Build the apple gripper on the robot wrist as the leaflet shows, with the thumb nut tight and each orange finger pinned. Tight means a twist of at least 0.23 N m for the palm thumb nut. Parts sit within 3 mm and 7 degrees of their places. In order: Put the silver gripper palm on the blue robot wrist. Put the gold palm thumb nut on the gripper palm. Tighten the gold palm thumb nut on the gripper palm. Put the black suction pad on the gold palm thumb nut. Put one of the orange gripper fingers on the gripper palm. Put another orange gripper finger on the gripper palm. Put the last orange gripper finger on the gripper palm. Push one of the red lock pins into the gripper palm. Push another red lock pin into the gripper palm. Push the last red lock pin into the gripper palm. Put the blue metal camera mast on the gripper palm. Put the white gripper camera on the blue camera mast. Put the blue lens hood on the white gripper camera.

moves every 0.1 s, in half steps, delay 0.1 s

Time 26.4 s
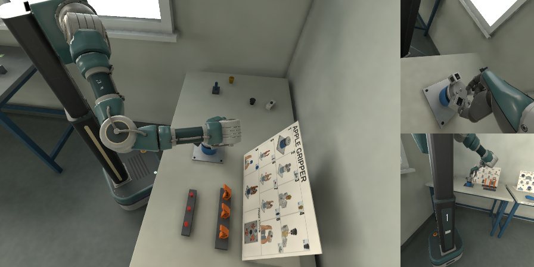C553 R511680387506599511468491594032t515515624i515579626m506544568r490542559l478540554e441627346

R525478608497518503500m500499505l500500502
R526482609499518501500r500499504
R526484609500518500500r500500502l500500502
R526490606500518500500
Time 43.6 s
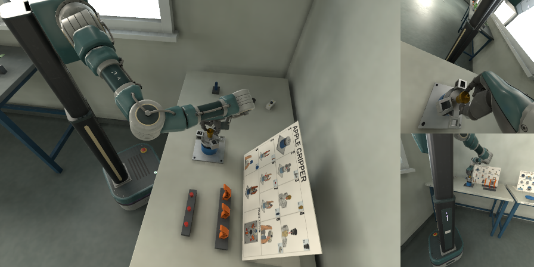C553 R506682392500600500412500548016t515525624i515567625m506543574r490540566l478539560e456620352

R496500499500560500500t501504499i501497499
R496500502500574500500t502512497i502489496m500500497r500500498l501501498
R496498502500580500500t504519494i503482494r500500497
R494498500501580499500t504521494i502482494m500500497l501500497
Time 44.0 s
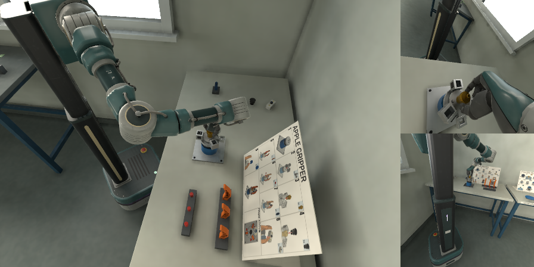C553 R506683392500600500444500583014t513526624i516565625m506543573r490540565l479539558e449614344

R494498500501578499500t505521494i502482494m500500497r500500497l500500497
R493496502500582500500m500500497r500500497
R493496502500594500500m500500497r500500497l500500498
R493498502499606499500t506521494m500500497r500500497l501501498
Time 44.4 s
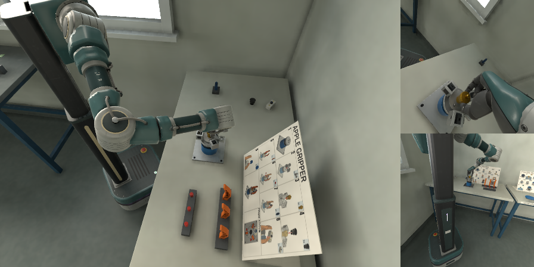C553 R507683391500600499502501600013t513526624i515564624m506544569r490540561l479540555e433616338

R493498502500606500500e413528487
R492498503501600499500m500500497r500501497l500501498e413564511
R492498503501596499500e417594533
R493498505500596500500t507520494m500501497l500501498e436594545
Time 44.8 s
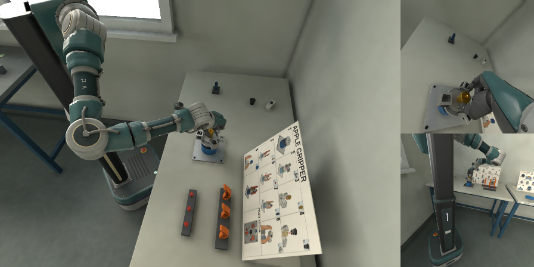C553 R507683391499600499564501577012t513527624i515565625m506544566r490540559l479541553e420623337

R493498505500596500500e456588552
R493498507499604499500r500501499l500501499e474594571
R495498509499614499500
R496498507500620500500
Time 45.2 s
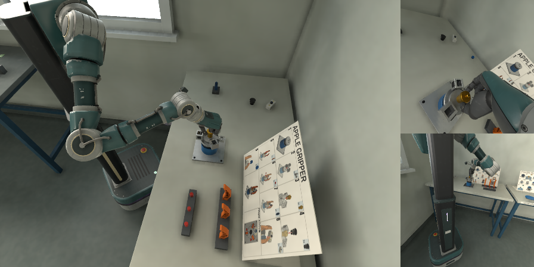C553 R506683391499600500600501504012t514528624i515566625m506545563r490541557l478542551e409648354

R496498507500620500500i503480494r499502499
R499498507499620501500
R499496507499616501500e576552610
R500496508499576501500
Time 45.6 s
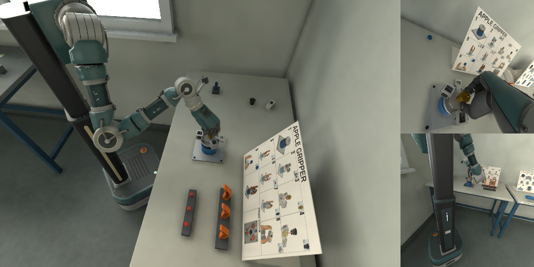C553 R506682391500600501566501425012t515528624i515566625m506545563r490543556l478542551e420664378

R502496507499530501500
hold
hold
R499498501
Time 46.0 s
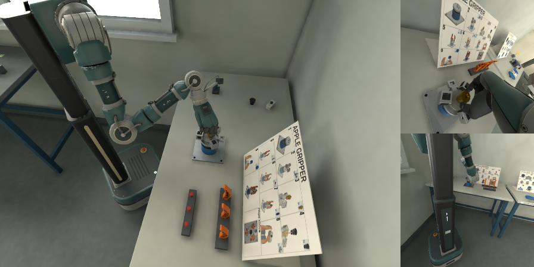C553 R506682391499600500546501411012t515528624i515567625m506545563r490543556l478542551e423665381

hold
hold
hold
R502498507500496500500t503516495i503482494
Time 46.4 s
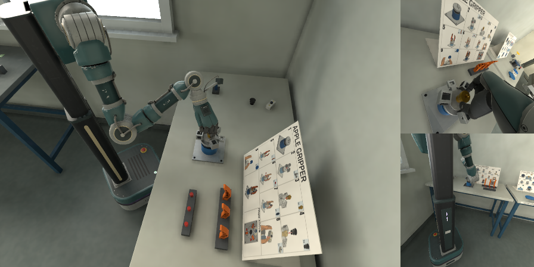C553 R505682391499600500547501412012t516528624i515566625m506545563r490543556l478542551e423665381

R503498508500490500500t501508498i501492498
R503498508501482499500t500499500i500500501
R502498507501470499500i500501500
R503500505500438500500t501498500i500501500
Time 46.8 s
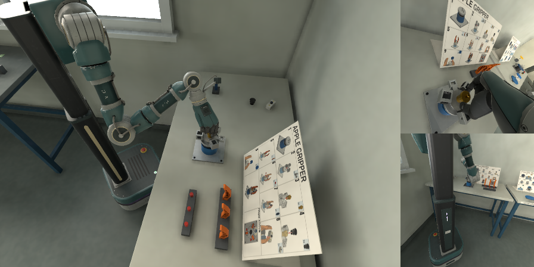C553 R506682391500600500555501416015t515527624i514569626m506545563r490543556l478542551e422664380

R502500504500406500500t501498500i500500499e448454405
R496498502500392500500t500497500i500501499
R494496500501390499500t500498500
R496498502501388499500t500498500i500501500m500499504r500500503l500499501
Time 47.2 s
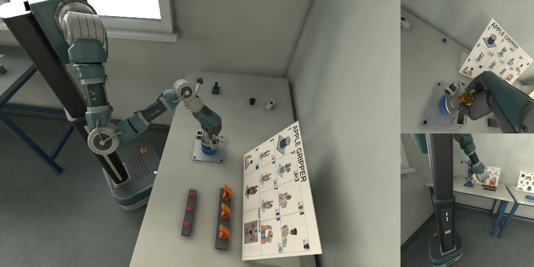C553 R506683392499600499598501480018t515524624i514570625m506545563r490543556l478542551e411651358

R499498501501390499500m500500506r500499504l501498505
R500496500503396500500m500500506r501496505l500499504
R500496500503402500500i501500500m500500506r500498505l501498504
R499496501501404499500m500500505r500501504l501498503e547426462
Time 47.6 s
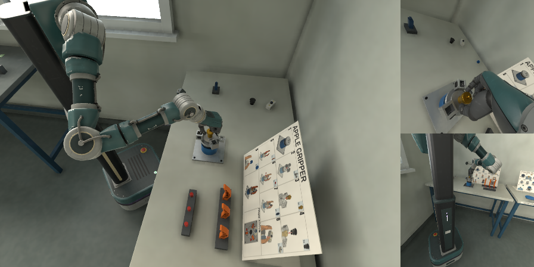C553 R506683392499600499584502554019t516523624i515571625m506544570r490540561l478540556e414630340

R499498501501406499500m500499504r500501503l501499503
R499498501503406500500m500500502r500500502
R501498501503398500500
R501498501501392499500r500499501l500500501
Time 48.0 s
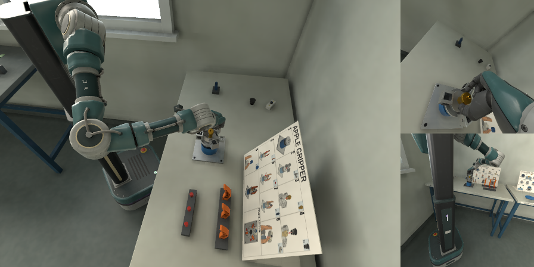C553 R506682392500600499537501593019t516523624i516571625m506543573r490541565l479539558e423623338

R500498503500392500500m500500501r500499501l500500501
R497498503500396500500
R497496500500404500500t499500500r500500501
R496496499499410501500
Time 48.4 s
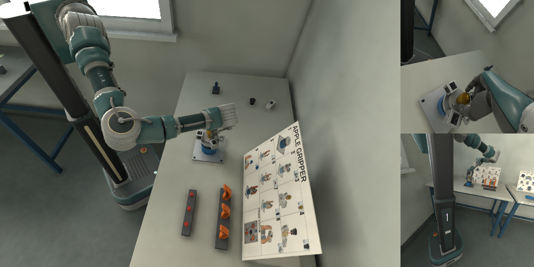C553 R506683392501600500452500588020t516522624i516571625m506543574r490540566l479539559e447616344

R496498499499406501500t499500501
R497500500500398500500
R499498501500424500500
R497498503499466501500t500501500e520506520
